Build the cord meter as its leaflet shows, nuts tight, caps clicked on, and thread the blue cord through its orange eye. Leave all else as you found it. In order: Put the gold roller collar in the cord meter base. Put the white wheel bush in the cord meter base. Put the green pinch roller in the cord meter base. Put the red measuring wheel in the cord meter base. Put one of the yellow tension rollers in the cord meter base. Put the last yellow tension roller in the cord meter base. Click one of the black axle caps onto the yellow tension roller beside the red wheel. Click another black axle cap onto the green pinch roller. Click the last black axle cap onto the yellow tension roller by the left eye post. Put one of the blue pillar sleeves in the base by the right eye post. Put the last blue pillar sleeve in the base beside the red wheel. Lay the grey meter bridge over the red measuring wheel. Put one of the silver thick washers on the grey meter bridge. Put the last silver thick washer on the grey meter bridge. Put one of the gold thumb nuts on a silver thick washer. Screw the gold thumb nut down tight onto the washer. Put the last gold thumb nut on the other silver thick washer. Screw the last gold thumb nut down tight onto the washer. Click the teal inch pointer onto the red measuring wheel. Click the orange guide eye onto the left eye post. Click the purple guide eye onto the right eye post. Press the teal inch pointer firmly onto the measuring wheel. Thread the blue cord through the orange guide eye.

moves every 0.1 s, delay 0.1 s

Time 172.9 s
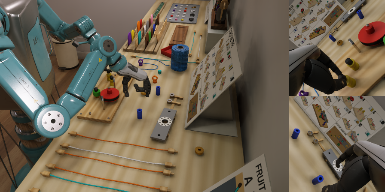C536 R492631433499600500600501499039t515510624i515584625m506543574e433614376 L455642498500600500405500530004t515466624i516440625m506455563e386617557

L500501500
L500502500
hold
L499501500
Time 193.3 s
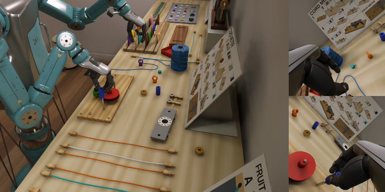C536 R458631443499600501599501484006t515534624i521551624m504559626e397630406 L489617526500600500401500511017t515475624i515431626m507456574e409603560

R500503500
R500505500
R500506500
R500506500e499501494
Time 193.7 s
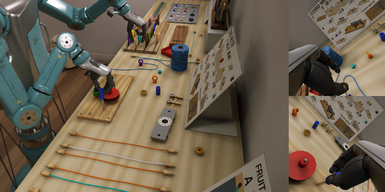C536 R458633443499600500599501484006t515534624i521551624m504559626e396630405 L489617526500600500401500511017t515475624i515431626m507456574e409602560

R500505500e502501492
R500505500e502501493
R500505500e499500495
R500506500
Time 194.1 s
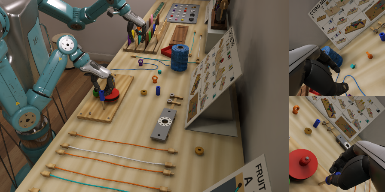C536 R458635443499600501599501484006t515534624i521551624m504559626e396630402 L489617526500600500401500511017t515475624i515431626m507456574e409603560

R500506500
R500506500
R500506500
R500506499
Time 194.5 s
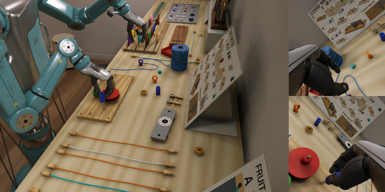C536 R458637443499600501599501484006t515534624i521551624m504559626e395630401 L489617526500600500401500511017t515475624i515431626m507456574e409603560

R500506499
R500506500
R500506500
R500506500
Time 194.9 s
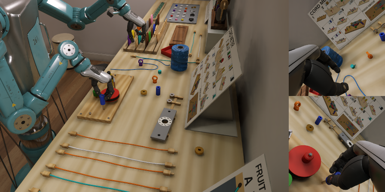C536 R458640443499600501599501484006t515534624i521551624m504559626e393630400 L489617526500600500401500511017t515475624i515431626m507456574e409603560

R500506500
R500506499
R500505499
R501505500
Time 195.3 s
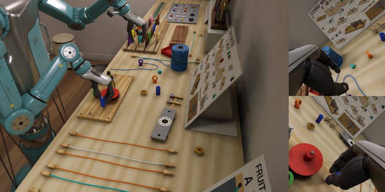C536 R458643443499600501599501484006t515534624i521551624m504559626e392630399 L489617526500600500401500511017t515475624i515431626m507456574e409603560

R501506500
R500506500
R500506500
R500506500
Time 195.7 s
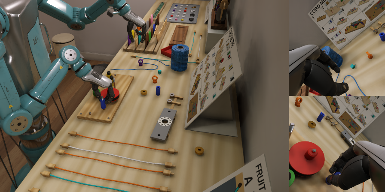C536 R458645443499600500599501484006t515534624i521551624m504559626e391630398 L489617526500600500401500511017t515475624i515431626m507456574e409603560

R500505499
R500504499
hold
R500501500
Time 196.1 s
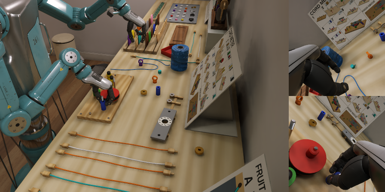C536 R458647443499600501599501484006t516534624i521551624m504559626e390630397 L489617526500600500401500511017t515475624i515431626m507456574e409603560

R500501500
hold
R500501500
R500502500
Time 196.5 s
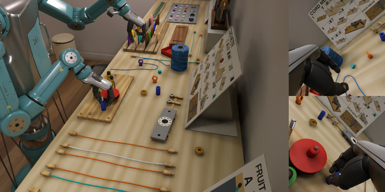C536 R458648443499600501599501484006t516534624i521551624m504559626e390630397 L489617526500600500401500511017t515475624i515431626m507456574e409603560

hold
R500502500t498506498i500499500
Rt498507498m501496498
Rt499508498i500498500
R500500500t499509498i500498499m500495498
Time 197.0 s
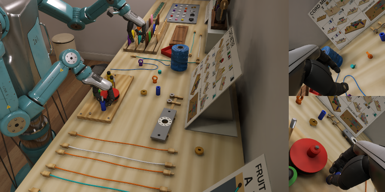C536 R458648443499600501599501484005t515534624i521550624m504558625e390630397 L489617526500600500401500511017t515475624i515431626m507456574e409603560

Rt499508498
hold
hold
hold
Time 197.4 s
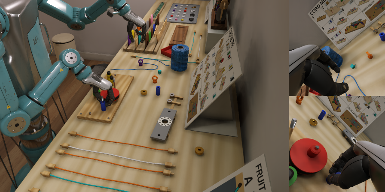C536 R457648444499600500599501484004t516535624i521549623m504559625e390630397 L489617526500600500401500511017t515475624i515431626m507456574e409603560

hold
Rt499504499m500497499
Rt500501500m500499500
Rt500499500i500501500m500501500
Rt500498500i500502500m500502500
Rt500498500i500503501m500503500
Rt500497500i500504501m500503500
Rt499494500i500511502m500505500
Rt499495500i500511502m501503500
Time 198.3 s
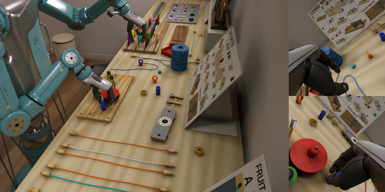C536 R458648443499600501599501484010t516532625i521552624m503562626e390630397 L489617526500600500401500511017t515475624i515431626m507456574e409603560

Rt499498500i500510501
hold
Ri500503500
hold
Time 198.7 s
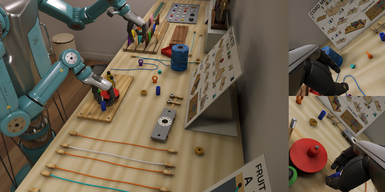C536 R458648443499600501599501484021t515528625i521564625m504565626e390630397 L489617526500600500401500511017t515475624i515431626m507456574e409603560

Rt500496500i500505500m500505500
R501499500i500505500
hold
hold
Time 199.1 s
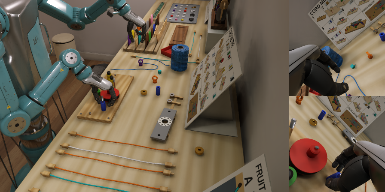C536 R458648443499600501599501484029t515525625i521569625m504569626e390630397 L489617526500600500401500511017t515475624i515431626m507456574e409603560

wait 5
R499499500
hold
R500500500
hold
R500497500
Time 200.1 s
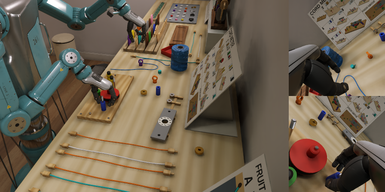C536 R458648443499600501599501484031t515524625i521570625m504570626e390630397 L489617526500600500401500511017t515475624i515431626m507456574e409603560

R500492500
R501485500
R501478500
R502473502
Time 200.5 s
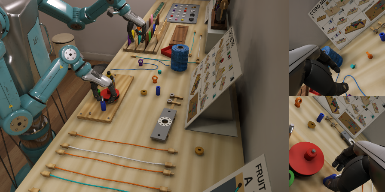C536 R458643443499600501599501484031t515524625i521570625m504570626e391630398 L489617526500600500401500511017t515475624i515431626m507456574e409603560

R503472503
R510478506500498500500t500499500
R520488510500496500500
R527497514499494500500i500501500
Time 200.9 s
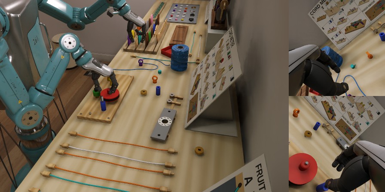C536 R461633445499600501599501486031t515524625i521570625m504570626e398630405 L489617526500600500401500511017t515475624i515431626m507456574e409603560

R530500515500493499500e527495505
R530501515500493499500m500501500e529494501
R530501515500494499500e527493504
R530501516500494500500t501499500e527492503
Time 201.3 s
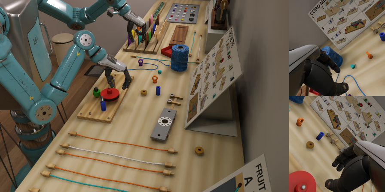C536 R473633452500600500600500496032t515523625i521570625m504570626e409628408 L489617526500600500401500511017t515475624i515431626m507456574e409603560

R530500517501493500500e530490498
R530500515501493499500e528490499
R530501515500493499500e528488497
R530501516500493499500e532485494
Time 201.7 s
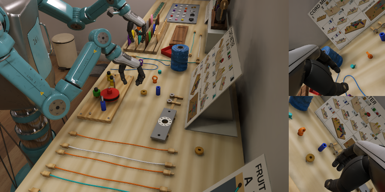C536 R485633458500600500600500505033t515523625i521571625m504571626e421623409 L489617526500600500401500511017t515475624i515431626m507456574e409602560

R530501515501494499500e534482491
R529502515501494500500e533481491
R529502515501493500500e532478493
R528506514501495499500e525481498
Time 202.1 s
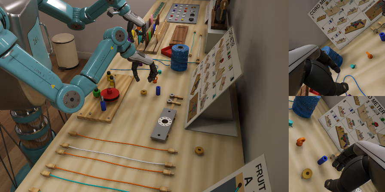C536 R499634466500600500599500515033t515522625i521571625m504571626e435616407 L489617526500600500401500511017t515475624i515431626m507456574e409603560

R526513512501497499500
R522517511
R518518510
R514515507
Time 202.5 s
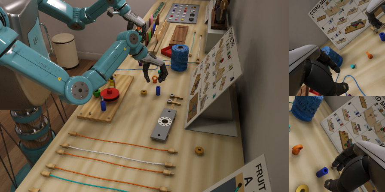C536 R508638471500600500598500519033t515522625i521571625m504571626e443610409 L489617526500600500401500511017t515475624i515431626m507456574e409603560

R510511505
R506506503
hold
R500500501500500500500
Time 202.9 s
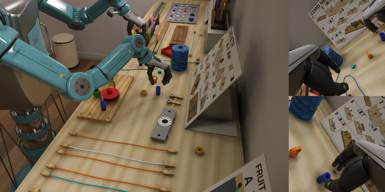C536 R513643473501600500598499519033t515522625i521571625m504571626e444608412 L489617526500600500401500511017t515475624i515431626m507456574e409603560

hold
hold
R500502500
R500504500
R500506501
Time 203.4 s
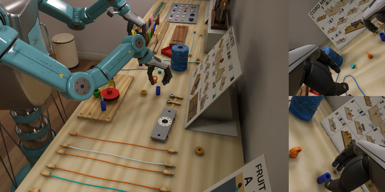C536 R513643473501600500598499519033t515522625i521571625m504571626e444608412 L489617526500600500401500511017t515475624i515431626m507456574e409603560

R500507501
R500508501
R500509501
R500509501
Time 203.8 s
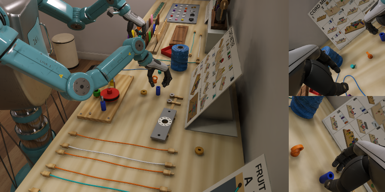C536 R513646474500600500598500519033t515522625i521571625m504571626e443609412 L489617526500600500401500511017t515475624i515431626m507456574e409603560

R500509500
R500508499
R500507499
R500506500
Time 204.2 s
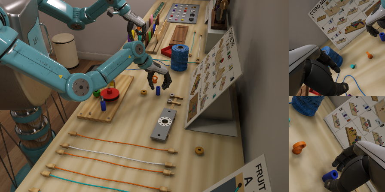C536 R513650474500600500598499519033t515522625i521571625m504571626e442609413 L489617526500600500401500511017t515475624i515431626m507456574e409603560

R500504500
hold
hold
R500500500
hold
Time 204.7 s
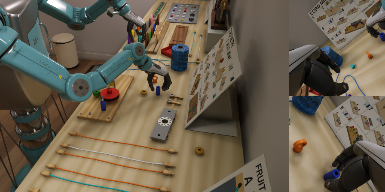C536 R513652474500600500598499519033t515522625i521571625m504571626e442610413 L489617526500600500401500511017t515475624i515431626m507456574e409603560

Rt500504500i500498500m500496500
Rt500509500i500492500m500491500
Rt500507500i500493500m500494500
Rt500505499i500497499m500498499
Rt500501500i500498500m500497500
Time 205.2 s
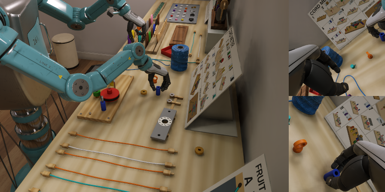C536 R513652474500600500598499519019t516530625i521564625m504564626e442610413 L489617526500600500401500511017t515475624i515431626m507456574e409603560

Rt500504500i500496500m500495500
Ri500497500
Rt499500500i500501500m500499500
Rt500504499i500499500m500498499
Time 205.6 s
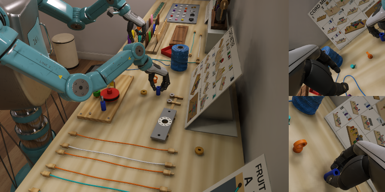C536 R513652474500600500598499519014t516532625i521561625m504561626e442610413 L489617526500600500401500511017t515475624i515431626m507456574e409603560

Rt500509497i500496499m500497498
Rt501511496i500494498m500496498
hold
Rt500506498i500496499m500495498
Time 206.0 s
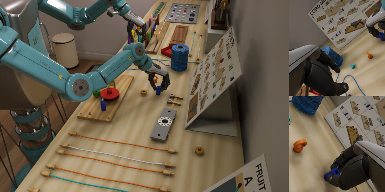C536 R513652474500600500598499519012t516534624i521560625m504561625e442610413 L489617526500600500401500511017t515475624i515431626m507456574e409603560

hold
hold
hold
hold
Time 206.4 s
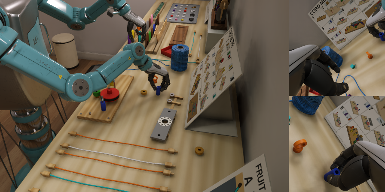C536 R513652474500600500598499519012t516534624i522560625m504561625e442610413 L489617526500600500401500511017t515475624i515431626m507456574e409603560

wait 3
R500495500
R500489500
R500483500
R500479499
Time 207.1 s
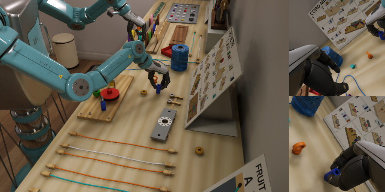C536 R513649474500600500598499519012t516534624i522560625m504561625e442610412 L489617526500600500401500511017t515475624i515431626m507456574e409603560

R498475500
R494475501
R487479501
R481484500e498503495
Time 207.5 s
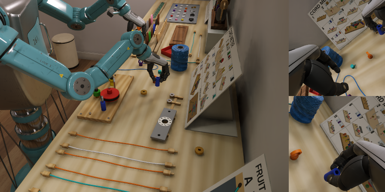C536 R511638474501600500598499519012t516534624i522560625m504561625e444608412 L489617526500600500401500511017t515475624i515431626m507456574e409603560

R476488501e496505494
R473490501t499508498i499495498
R472491502t499509498m501495498
R472490502t499510497e499501493
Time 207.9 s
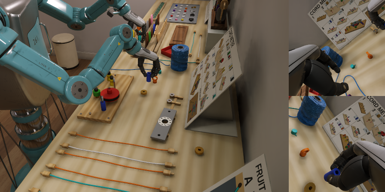C536 R501633474501600501598499519012t516533624i521559624m504560625e442611410 L489617526500600499401500511017t515475624i515431626m507456574e409603560

R472490502e501500492
R472490501t500510497e498503496
R471491502
R472491502
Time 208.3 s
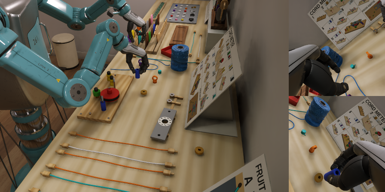C536 R489629474501600501598499519011t515533624i521559624m504561625e441612407 L489617526500600500401500511017t515475624i515431626m507456574e409603560

R472493502
R471497502t500508498i500496499
R471500502t500507498i500497499
R471501502
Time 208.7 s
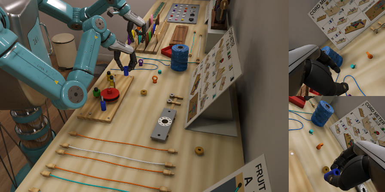C536 R476627475501600501598499519012t515533624i521559624m504561625e437615408 L489617526500600500401500511017t515475624i515431626m507456574e409603560

R474501502
R479502502
R485501502
R490501501
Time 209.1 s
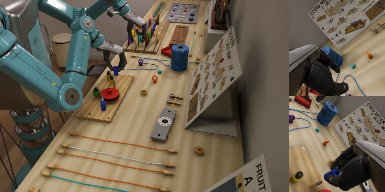C536 R466627476501600500598499519012t515533624i521559624m504561625e433618409 L489617526500600500401500511017t515475624i515431626m507456574e409603560

R494501501
hold
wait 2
R500501500
R500503500
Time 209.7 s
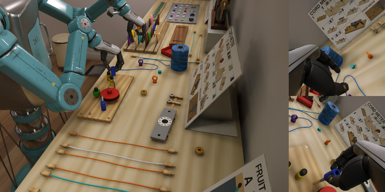C536 R464627476501600500598499519012t515533624i521559624m504561625e431618410 L489617526500600500401500511017t515475624i515431626m507456574e409603560

R500504500
R500505499
R500504499
R500503500
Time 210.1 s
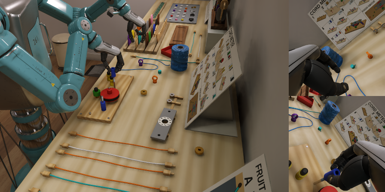C536 R464629476500600500598500519012t515533624i521559624m504561625e431619409 L489617526500600500401500511017t515475624i515431626m507456574e409603560

R500502500
R500502500
R500502500t501507498
R500502500
